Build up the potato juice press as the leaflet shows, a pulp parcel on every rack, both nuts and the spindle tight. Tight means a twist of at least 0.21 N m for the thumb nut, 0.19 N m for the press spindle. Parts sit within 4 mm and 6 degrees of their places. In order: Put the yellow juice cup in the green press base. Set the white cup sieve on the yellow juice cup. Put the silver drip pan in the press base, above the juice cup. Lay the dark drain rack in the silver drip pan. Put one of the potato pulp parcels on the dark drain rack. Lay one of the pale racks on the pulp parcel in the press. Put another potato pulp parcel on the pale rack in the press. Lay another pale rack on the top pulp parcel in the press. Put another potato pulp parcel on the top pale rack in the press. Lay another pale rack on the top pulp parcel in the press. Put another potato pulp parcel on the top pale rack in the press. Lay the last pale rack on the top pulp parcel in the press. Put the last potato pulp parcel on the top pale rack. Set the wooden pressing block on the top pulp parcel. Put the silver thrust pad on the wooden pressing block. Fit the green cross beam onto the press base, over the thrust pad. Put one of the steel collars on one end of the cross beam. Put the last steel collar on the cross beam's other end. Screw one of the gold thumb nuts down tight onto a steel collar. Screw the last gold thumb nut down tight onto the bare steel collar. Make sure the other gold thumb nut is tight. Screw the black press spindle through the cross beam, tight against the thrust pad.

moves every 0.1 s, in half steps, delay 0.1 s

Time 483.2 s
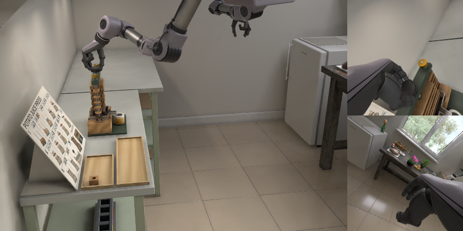C522 R596606823500600500600500501039t514520624i523574625m505573626r489540566l473538559e596561745 L411615688500600499591500459037t517480625i523427625m505429625r488457556l472460551e494583626

Lt498480496
L501500502t498479495m500507498
Lt498484497i500508499m500506499
L501500502500494500500t500495499i500503499m500502499
L500500503500488500500t500501500i500499500m500500499
L500500503500490500500m500499500
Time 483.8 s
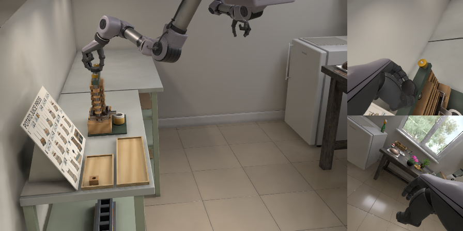C522 R596606823500600500600500501039t514520624i523574625m505573626r489540566l473538559e596561745 L411615688500600499591500460038t517481625i523427626m505428625r488457556l472460551e494583626

Li500499500
Lt501500500i500499500m500499500
Lt501502500i500497500m500497500
Lt500505500i500496500m500494500r500501503l500501502
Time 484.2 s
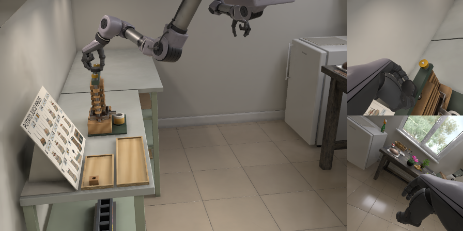C522 R596606823500600500600500501039t514520624i523574625m505573626r489540566l473538559e596561745 L411615688500600499593500464042t517483625i523425625m505427625r488457556l472460551e494583627

Lt499504500r500501505l501502505
Lt498501500i500498500r500501505l501502506
Lr500501505l500501505
L500500500500494500500r500501505l500500504
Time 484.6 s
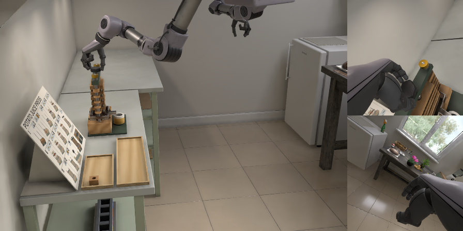C522 R596606823500600500600500501039t514520624i523574625m505573626r489540566l473538559e596561745 L411615688500600499593500464050t516486625i523422625m505421625r488458561l473462556e494583627

L500502500500470500500r500501504
L500502500500444500500t500498500i500502500m500502500
L502502499500430500500t500495500i500505500m500505500
L502500499500432500500t500495500
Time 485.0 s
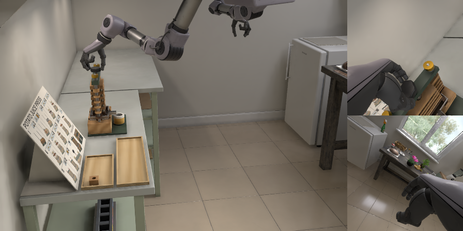C522 R596606823500600500600500501039t514520624i523574625m505573626r489540566l473538559e596561745 L411615688500600500599500490047t515485625i523422625m505422625r489460566l473462559e496583632

L500500500498458501500t500495500i499505500m500505500
L498498501498484501500t500495500i500505500m500505500
L500500500t501493499i500503500m500502500
Lt502481496i499508498m500507498r500500498l500500498
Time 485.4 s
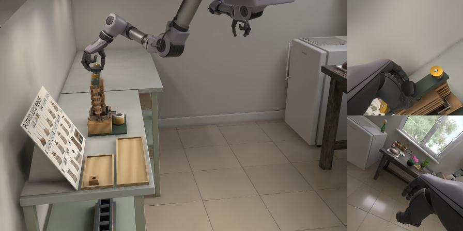C522 R596606823500600500600500501039t514520624i523574625m505573626r489540566l473538559e596561745 L411615688500600500599500515039t514482625i523427626m505427626r489460566l473462559e497581639

Lt503471491i499513496m500512495r500500497
Lt503473492r500500497l500500497
Lt503475493i499512497m500511496r500500497
Lt503476494m500510497r500500497l500500498
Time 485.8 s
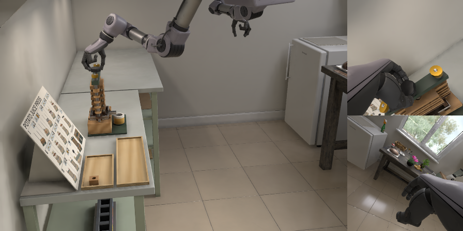C522 R596606823500600500600500501039t514520624i523574625m505573626r489540566l473538559e596561745 L411615688500600500599500515036t514479624i523428625m505428625r489459563l473462557e497581639

Ll500500498
Lt503477494i499511498r500499497l500500498
L499500498500502500500t503479495i499510498m500509497l500499498
L499500498500522500500r500499497l500499498
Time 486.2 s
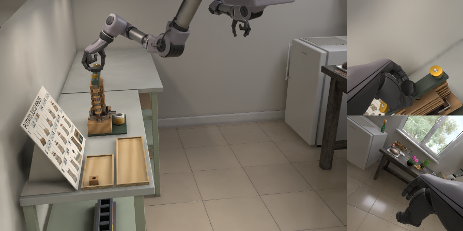C522 R596606823500600500600500501039t514520624i523574625m505573626r489540566l473538559e596561745 L411615688500600500599500515037t514480624i523427625m505428625r488459559l473462554e497581639

L499500498500544500500m500508497l500499498
L500500500500556500500t501480495r500499498l500499498
L500500503500558500500t498478495i499511498
L500500500500488500500
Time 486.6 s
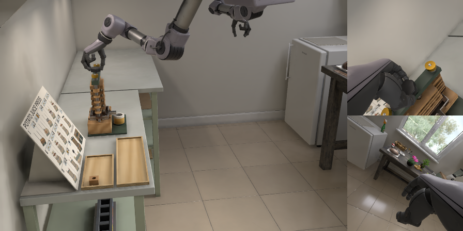C522 R596606823500600500600500501039t514520624i523574625m505573626r489540566l473538559e596561745 L411615688500600499599500484036t519480624i523427625m505429624r488458556l472461551e496583633

Lt496478494l500499499
hold
Lt503478494m500510497
hold
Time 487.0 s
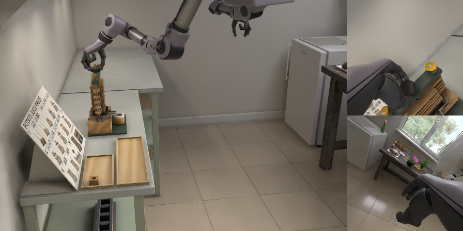C522 R596606823500600500600500501039t514520624i523574625m505573626r489540566l473538559e596561745 L411615688500600500600500495037t513479624i523427625m505427624r488457556l472460550e497582634

L499500498500502500500
L499500498500510500500t503477494i499512497m500511497
L499500498500516500500t503476494
L499500498500520500500
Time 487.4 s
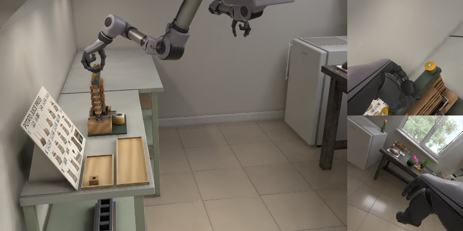C522 R596606823500600500600500501039t514520624i523574625m505573626r489540566l473538559e596561745 L411615688500600500600500490037t515479624i523427625m505428624r488457556l472460550e497583634

L499500498500520500500m500510497
L499500498500514500500
L500500500t498476494m500508498
hold
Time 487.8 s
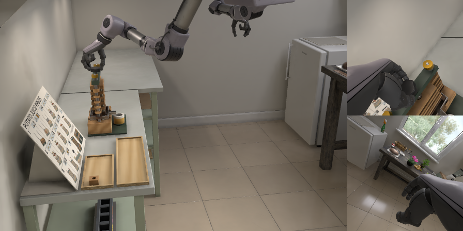C522 R596606823500600500600500501039t514520624i523574625m505573626r489540566l473538559e596561745 L411615688500600500598500480036t518480624i523427625m505429624r488457556l472460550e496583631

Lt496477494
hold
hold
L500500503
Lt495478494
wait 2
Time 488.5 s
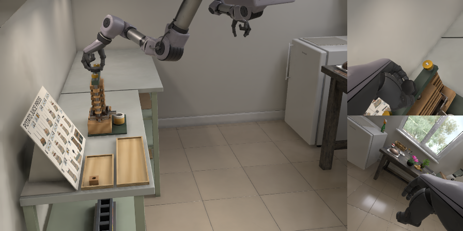C522 R596606823500600500600500501039t514520624i523574625m505573626r489540566l473538559e596561745 L411615688500600499598500480036t517479624i523427625m505428625r488457556l472460550e496583631

L498500501500494500500t497484496i500508498m500506498
L498498501500488500500t499495500i500502500m500502500
Lt501500500i500499500m500499500
L500500500501498502500t501500500
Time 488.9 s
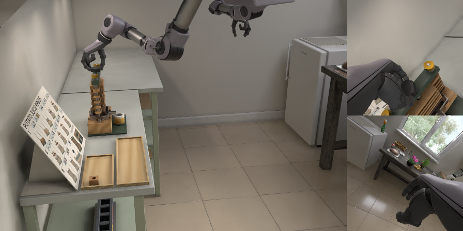C522 R596606823500600500600500501039t514520624i523574625m505573626r489540566l473538559e596561745 L411615688500600499599500486038t516481625i523427625m505428625r488457556l472460550e496583632

Lt501500500i500499500m500499500
Li500499500m500499500
Lt500503500i500496500m500497500
Lt500504500i500496500m500495500r500501503l500501503
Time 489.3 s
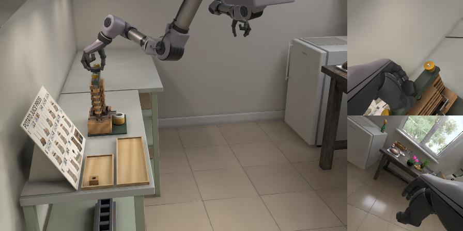C522 R596606823500600500600500501039t514520624i523574625m505573626r489540566l473538559e596561745 L411615688499600500599500486041t516482625i523425625m505426625r488457556l472460550e496583632

L500500500t499504499r500501505l500501504
Lt499502500r500501505l500501504
L500494500i500499500m500499500r500501506l500501505
L500472500t499501500i500498500m500498500r500501505
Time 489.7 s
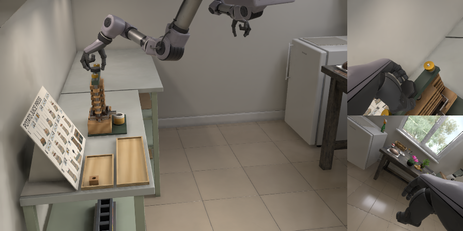C522 R596606823500600500600500501039t514520624i523574625m505573626r489540566l473538559e596561745 L411615688500600500599500486049t516486624i523422625m505421625r488459561l473461555e496583632

L506450498r500501504l500501504
L536448491
L567460482499500498500
L588472477
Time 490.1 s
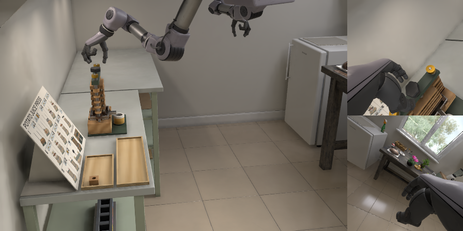C522 R596606823500600500600500501039t514520624i523574625m505573626r489540566l473538559e596561745 L416606687499600500599501486052t515487624i524420625m505420625r489460566l473462559e497583632

L591474474
L586478475
L585480476
L568484481
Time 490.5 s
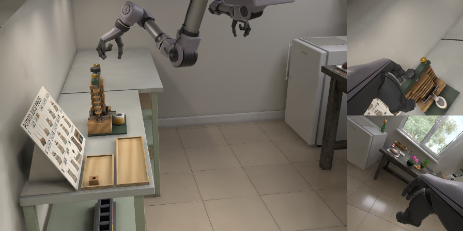C522 R596606823500600500600500501039t514520624i523574625m505573626r489540566l473538559e596561745 L434601682499600500599501486052t515487624i524420625m505420625r489460566l473462559e509588628

L548488487
L525494494
hold
L500500500
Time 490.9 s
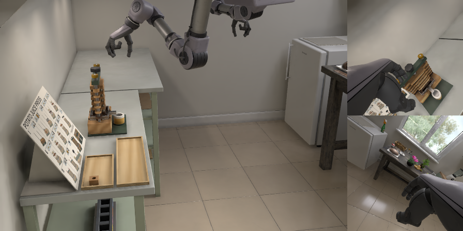C522 R596606823500600500600500501039t514520624i523574625m505573626r489540566l473538559e596561745 L443599679500600500599500486052t515487624i524420625m505420625r489460566l473462559e519590628

hold
hold
hold
hold
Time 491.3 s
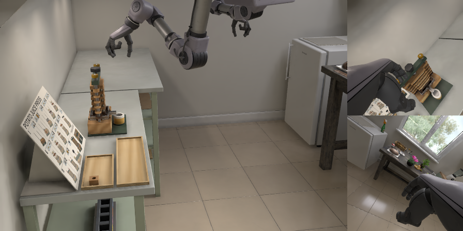C522 R596606823500600500600500501039t514520624i523574625m505573626r489540566l473538559e596561745 L442599679500600500599500486052t515487624i524420625m505420625r489460566l473462559e519590628

hold
hold
hold
hold
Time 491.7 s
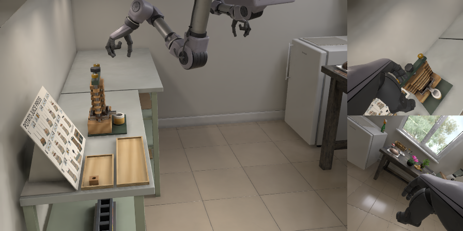C522 R596606823500600500600500501039t514520624i523574625m505573626r489540566l473538559e596561745 L442599679500600500599500486052t515487624i524420625m505420625r489460566l473462559e519590628

hold
hold
hold
hold
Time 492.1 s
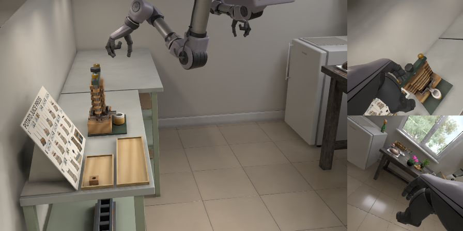C522 R596606823500600500600500501039t514520624i523574625m505573626r489540566l473538559e596561745 L442599679500600500599500486052t515487624i524420625m505420625r489460566l473462559e519590628

done
